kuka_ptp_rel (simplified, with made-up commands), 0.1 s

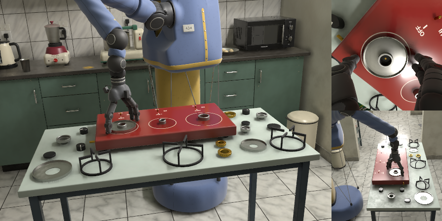R joints -35 122 5 111 -49 13 6, 609 -617 82, 0 0 -100, -53 85 0, 146, tips 0 -85 177, 15 84 178, -15 83 178. Torso joints 693. Base. Camera 1953 -950 632, -87 35 -34, 39 92 -5

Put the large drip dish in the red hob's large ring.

PTP_REL {A1 -0.04, A2 -0.03, A3 0.01, A4 0.01, A5 0.01, A6 -0.06, A7 0.00}
GRIP(146.1)
SET_torso({t1 3.9})
